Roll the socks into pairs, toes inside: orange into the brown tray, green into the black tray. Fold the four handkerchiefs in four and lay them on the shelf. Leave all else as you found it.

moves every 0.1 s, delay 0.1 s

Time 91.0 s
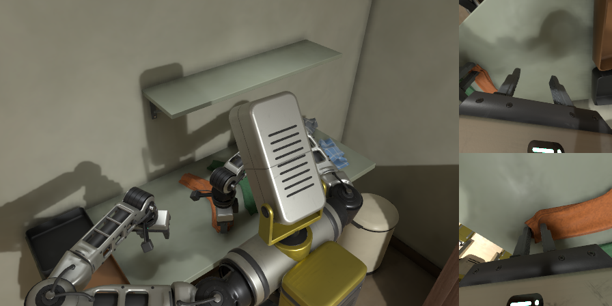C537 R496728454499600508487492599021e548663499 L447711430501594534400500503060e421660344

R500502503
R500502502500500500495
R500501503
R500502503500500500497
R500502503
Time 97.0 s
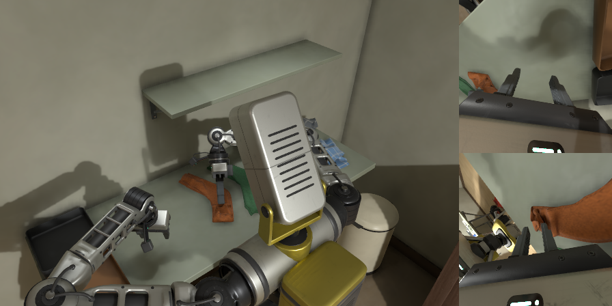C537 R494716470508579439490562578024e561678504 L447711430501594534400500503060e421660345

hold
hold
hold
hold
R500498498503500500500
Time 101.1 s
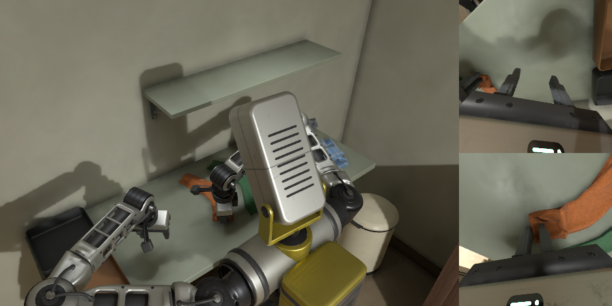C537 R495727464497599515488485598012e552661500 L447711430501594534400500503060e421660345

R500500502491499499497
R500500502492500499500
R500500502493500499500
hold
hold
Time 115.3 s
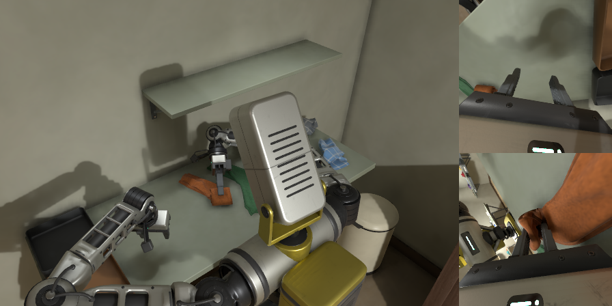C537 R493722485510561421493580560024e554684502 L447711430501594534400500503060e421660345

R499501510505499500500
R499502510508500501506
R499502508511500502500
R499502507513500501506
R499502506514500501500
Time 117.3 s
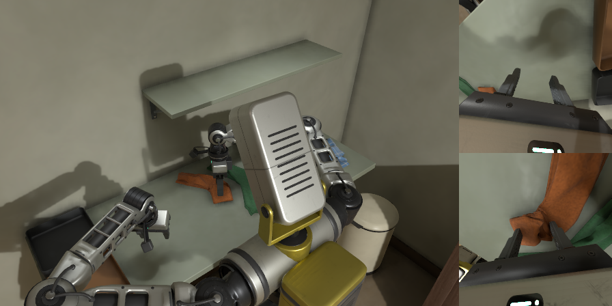C537 R491725495502599487488514598059e562668504 L447711430501594534400500503060e421660345

R500500500
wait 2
R500496500502500500500
R500491499505500501497
R500487497507500501500
R500485496509500501500
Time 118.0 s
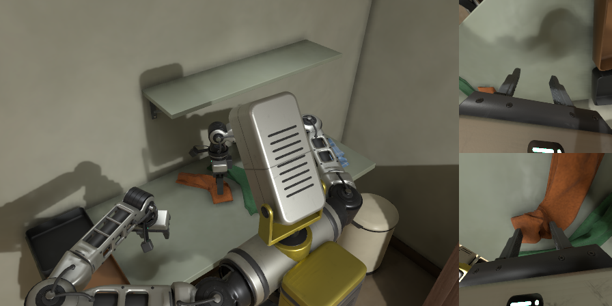C537 R491721495501600493487507599056e563665503 L447711430501594534400500503060e421660345

R500485495511500501500
R501486493512500501500
R501487491512500502500
R501488489512500502500
R502489486512500501500
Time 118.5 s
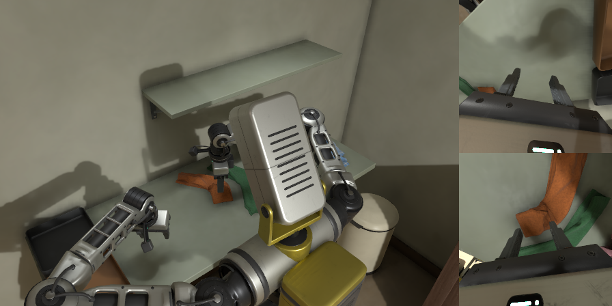C537 R492714490498599515488484598056e562658502 L447711430501594534400500503060e421660345

R502490485512500501500
R501493487510500501500
R501496490507500501500
R501498495
hold
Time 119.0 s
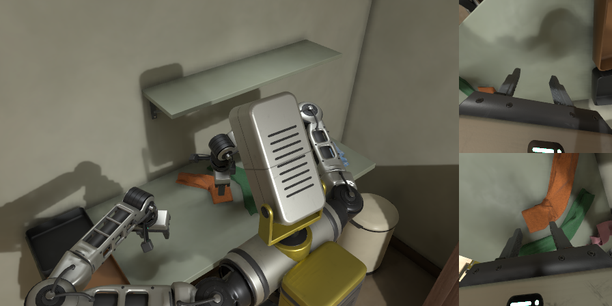C537 R493710484496595531488469594056e559653499 L447711430501594534400500503060e421660345

hold
R500501500499497498500
R499501501499494497503
R498502502499490497500
R498502502498487496500e502500501
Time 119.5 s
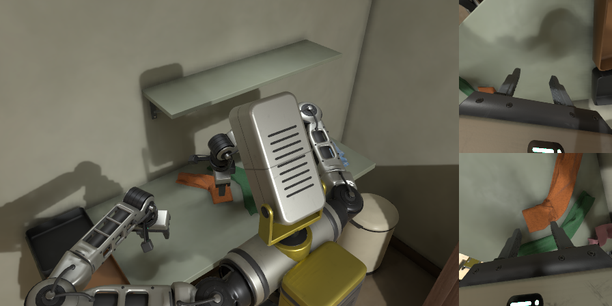C537 R492711485496596529476471593059e559654500 L447711430501594534400500503060e421660345

R498502502497486496500
R498502502497485496504
R498502502497485496500
R498502502498486495500
R498502503498486495500
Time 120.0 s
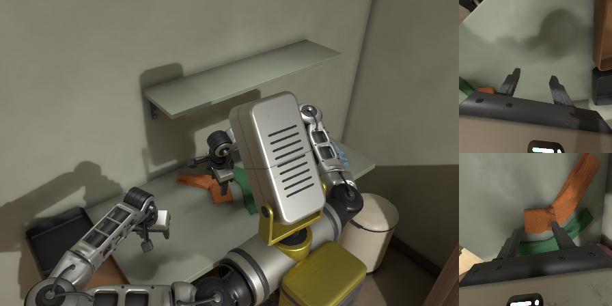C537 R491712486497597524451478584063e559655500 L447711430501594534400500503060e421660345

R498502503498486496504
R498502503497486496500
R498502503497486496500
R498502503498485496500
R498501503498485496504
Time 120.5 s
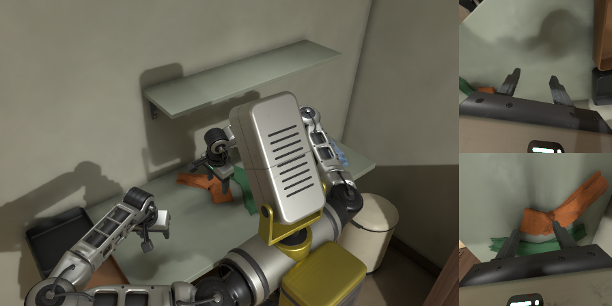C537 R490713488500598519428487568067e558657501 L447711430501594534400500503060e421660345

R498501503498486495500
R498501503498486495500
R498502503497486496500
R498502504497486496503
R498501504499486496500
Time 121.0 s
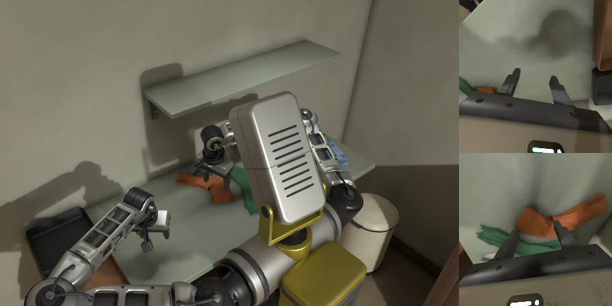C537 R489714489504599514411497546074e556659501 L447711430501594534400500503060e421660345

R497501504500486497500
R497501504501485499500
R497501505503485500500e501496499
R497500506504486501500e503497500
R496499506504486501500e503500501
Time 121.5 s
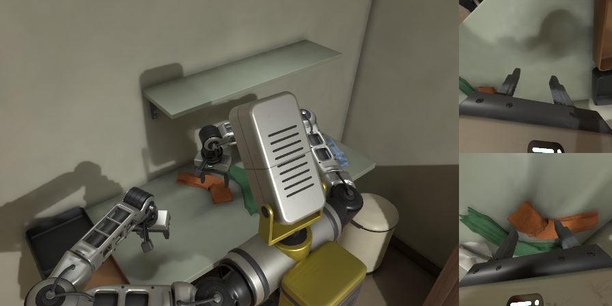C537 R487714492501598519402498519074e556658500 L447711430501594534400500503060e421660345

R497500505504485501500e503500501
R497501504504486501500
R498500503502492500500
hold
R500500500500500500500
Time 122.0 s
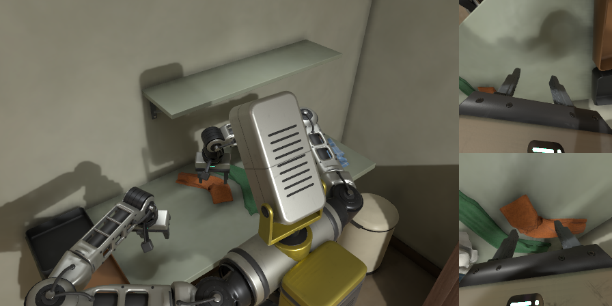C537 R486714494497597523400496500074e557658501 L447711430501594534400500503060e421660345

R500500500
R500500501500499500500
R498500503501494501500
R497500505503488502500
R496500505504485501500
R496500505503485501500
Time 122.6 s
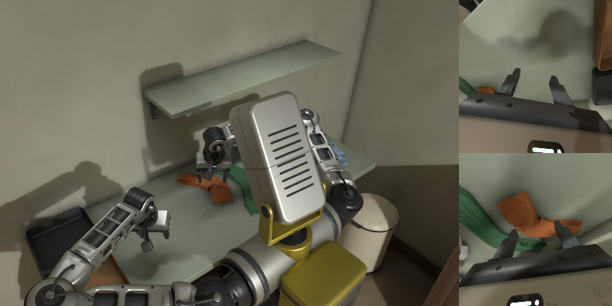C537 R485714496491596526401495484074e559659501 L447711430501594534400500503060e421660345

R496501505503485501500
R496500506504485501500
R495500506504486501500
R495501506504486501500
R495501506504485501500
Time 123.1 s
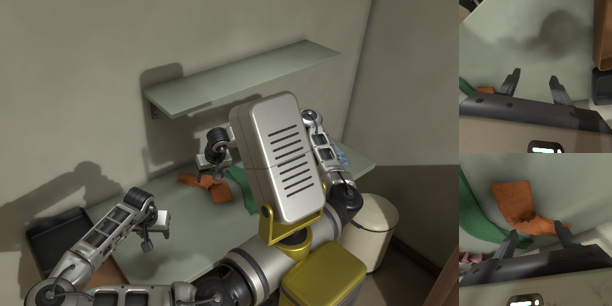C537 R482714499482594529410495457074e562660502 L447711430501594534400500503060e421660345

R495500506504485501500
R495500506504486501500
R494500507504486501500
R493500507503485501500
R493501507503485501500
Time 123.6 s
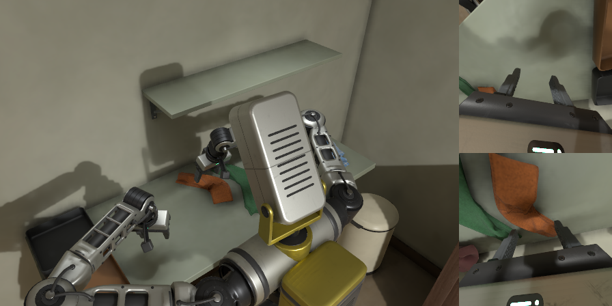C537 R479714502472592528426498433074e565662503 L447711430501594534400500503060e421660345

R493501507503485502500
R491501508503486503500
R488502509503486503500
R486503509502485503500
R485504510502485504500
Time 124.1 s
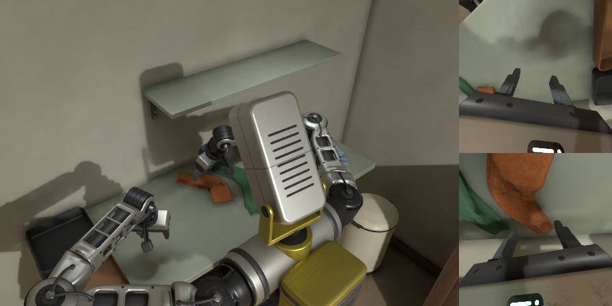C537 R473715507460589523448499414074e566665504 L447711430501594534400500503060e421660345

R483504510502486504500
R482506509502486504500
R482508508502486504500
R484511507502487503500
R485514505502489503500e492509500
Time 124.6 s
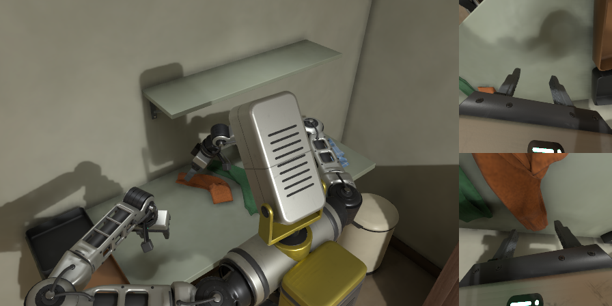C537 R462720512448584513475500403074e564671504 L447711430501594534400500503060e421660345

R488519503501494502500e492507499
R493521502e493508499
R496513501
hold
hold
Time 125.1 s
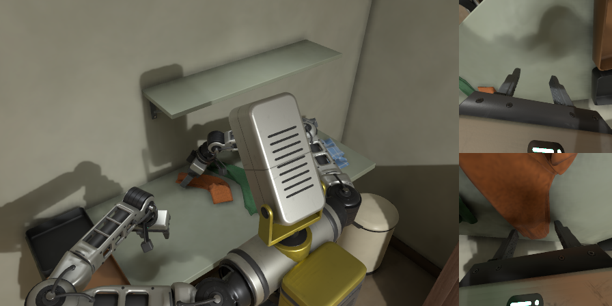C537 R459727512447584512478500402074e561674504 L447711430501594534400500503060e421661344

hold
hold
R500501500
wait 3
R500501500
R500501500500500500491
hold
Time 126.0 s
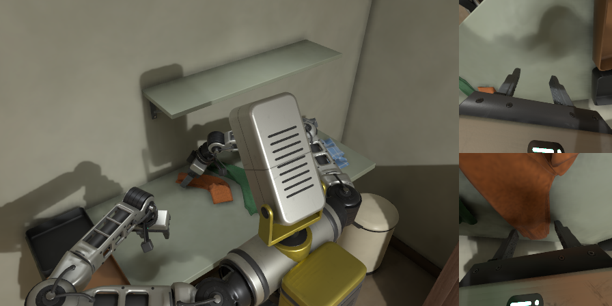C537 R459727513447584512478500402065e561674504 L447711430501594534400500503060e421661345

hold
hold
R500501500499500500490
hold
hold
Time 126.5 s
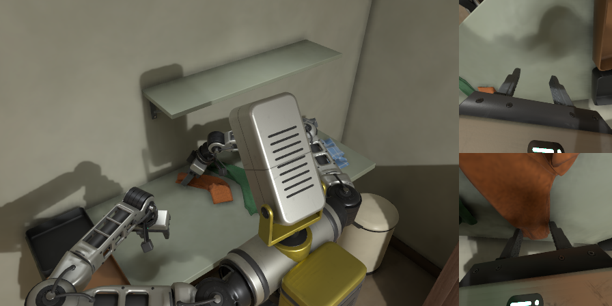C537 R459727513447584512478499402055e561674504 L447711430501594534400500503060e421661345

hold
R500501500500500500490
hold
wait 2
R500500500500500500491
hold
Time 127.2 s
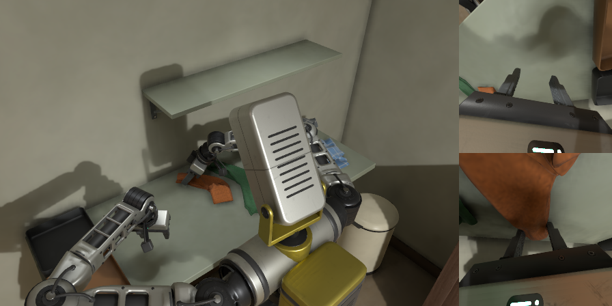C537 R459727513446584512478500402036e561674504 L447711430501594534400500503060e421661345

hold
hold
R500500500500500500490
R500500500500500500490
hold
R500501500
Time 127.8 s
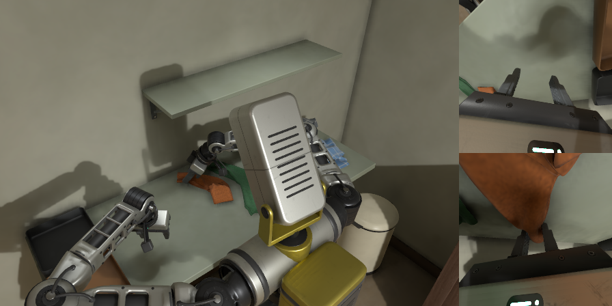C537 R459727513446584512478500402026e561674504 L447711430501594534400500503060e421661344

R500501500500500500492
hold
hold
hold
R500500500500500500491
hold
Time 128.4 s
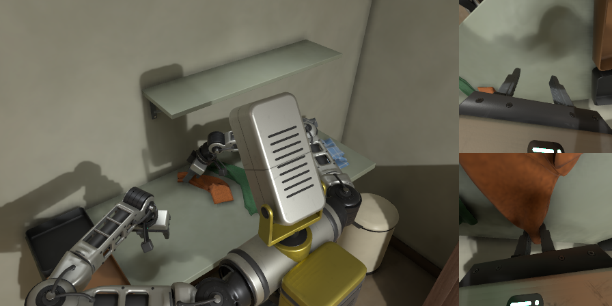C537 R459727513446584512478500402010e561674504 L447711430501594534400500503060e421661345

hold
R500501500
R500501500499500500495
R500501500499500499495
R500501500500500499500
hold
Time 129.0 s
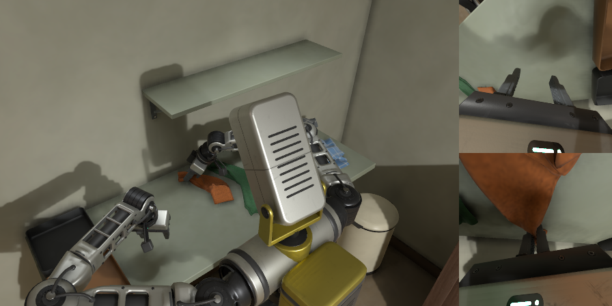C537 R459727512447584512478500402006e561674504 L447711430501594534400500503060e421661345

hold
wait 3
R500493498500501502500
R499484497501503504500
R499474495502505506500
R500468491503506507500
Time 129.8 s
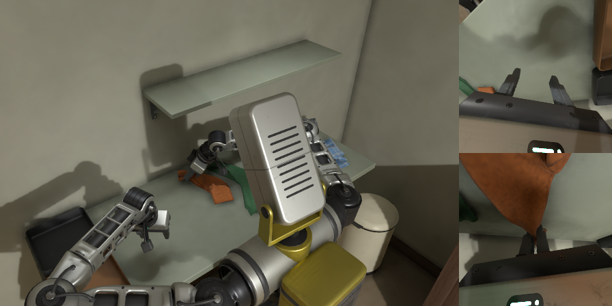C537 R459721511443581515474500403006e563672504 L447711430501594534400500503060e421661345

R502467488503506508500
R502469486503505508500
R503472482503505508500
R505475478503504508500
R506476476503503507500
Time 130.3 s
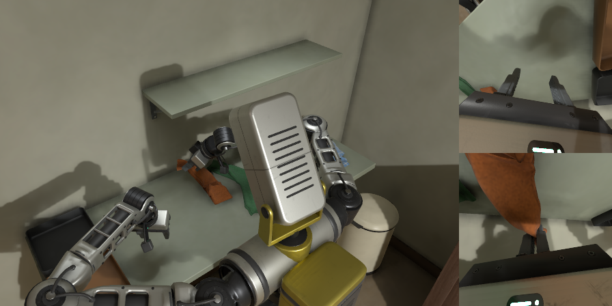C537 R461704502433570526465500407006e568666504 L447711430501594534400500503060e421661344

R506476475503503507500
R506476473503503508500
R506476474503503508500
R505475476503503507500e498486497
R504474477502503506500
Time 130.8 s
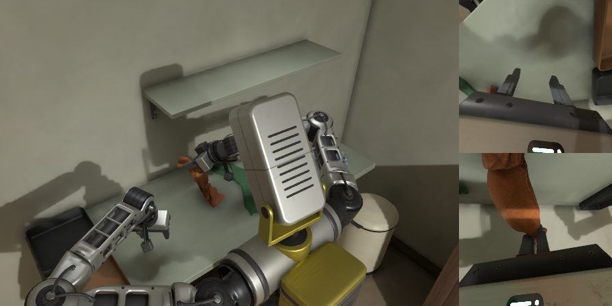C537 R465690488425558534459500409006e570661503 L447711431501594534400500503060e421661345

R503473477502502505500
R503472477502501505500
R503471477503501505500
R502471478503501504500
R501471480502501504500
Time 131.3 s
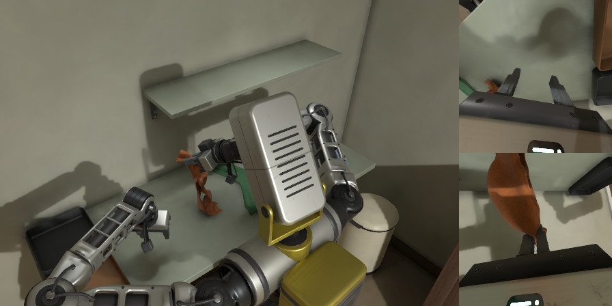C537 R467676476421549538457500410006e566652500 L447711430501594534400500503060e421661345

R500470482502501505500
R499469486502501504500
R497468489502501503500
R497467492501501503500
R497468493501500502500
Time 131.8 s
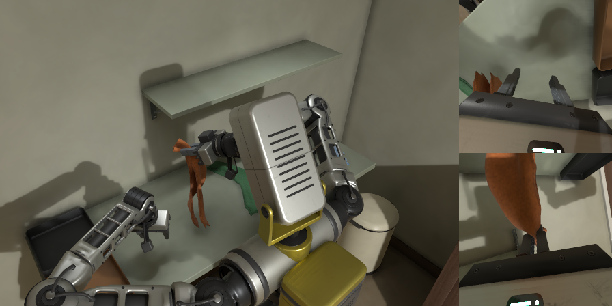C537 R466659468419542541455500411006e562643496 L447711430501594534400500503060e421660345

R497467494501500502500
R497465494501500502500
R497464495
R497465496501500502500
R497472497
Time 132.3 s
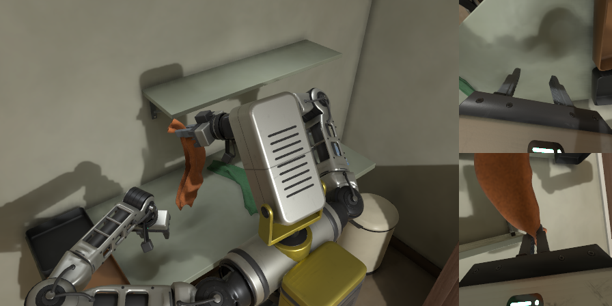C537 R465640465418539541455500410006e560635490 L447711430501594534400500503060e421660345

R498480498
R499489499
hold
hold
hold
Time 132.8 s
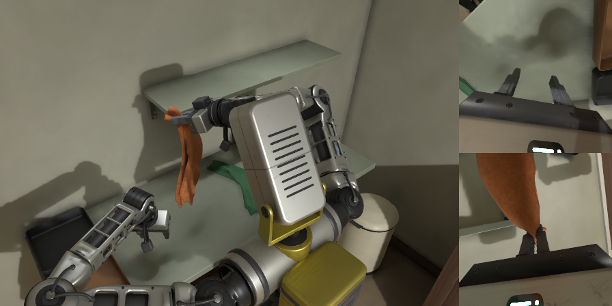C537 R464632464417538541456500410006e560633489 L447711430501594534400500503060e421660345

hold
hold
hold
hold
hold
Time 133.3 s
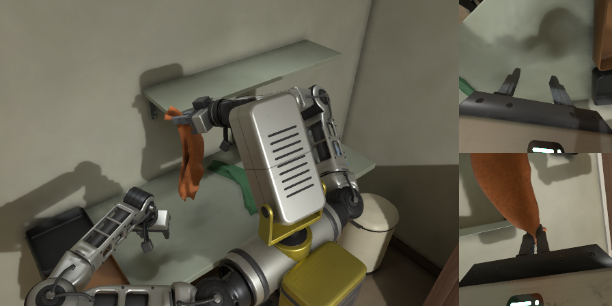C537 R464632464417538541456500410006e560633489 L447711430501594534400500503060e421660344

hold
hold
hold
hold
hold
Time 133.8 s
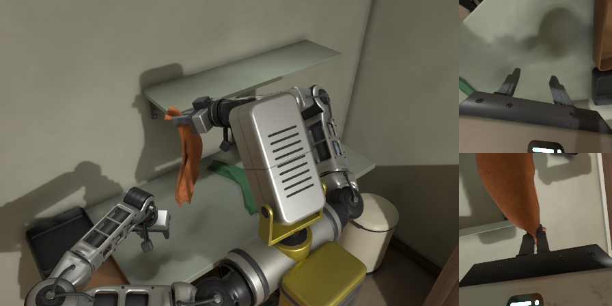C537 R464633464417538541456500410006e560633489 L447711430501594534400500503060e421661344

hold
hold
hold
L500501502501500499500
L501502506503500499500
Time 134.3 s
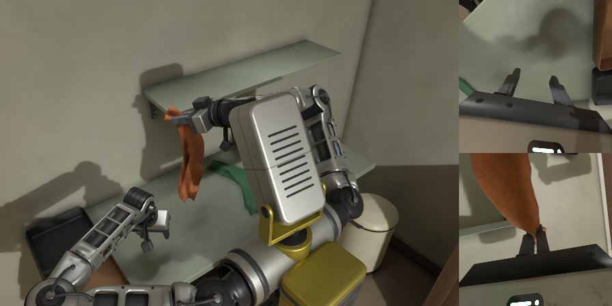C537 R464632464417538541456500410006e560633489 L447711431502594534400501503060e421661344

L502503511507501498500
L504503516511502497500
L506503520514502496500e497517496
L507502523516502496500e497520497
L506501524519502495500e499521495
